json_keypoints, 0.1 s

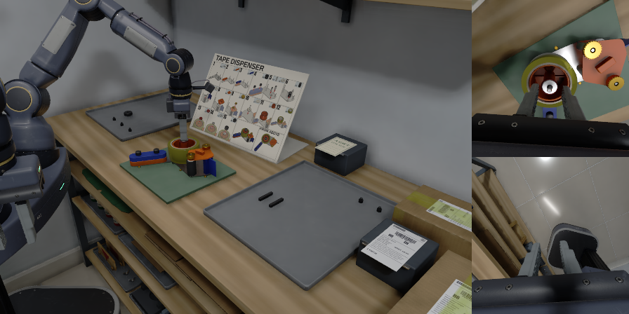R 336 -400 230, 0 0 -100, -94 -34 0, 30. L 502 244 104, -1 0 -100, 14 -99 0, 36. Base. Camera 664 -846 607, 0 88 -47, 100 0 0
{"right": {"points": [335.6, -399.7, 350.4, 359.4, -391.2, 230.5, 312.5, -408.2, 230.3]}, "left": {"points": [503.0, 243.6, 223.7, 506.3, 216.0, 103.7, 498.2, 271.1, 103.7]}, "base": [0.0, 0.0, 0.000]}

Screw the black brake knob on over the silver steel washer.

{"right": {"points": [335.6, -399.8, 350.3, 359.4, -391.3, 230.4, 312.5, -408.3, 230.3]}, "left": {"points": [502.9, 243.7, 235.3, 506.2, 216.1, 115.2, 498.2, 271.2, 115.3]}, "base": [0.0, 0.1, 0.000]}
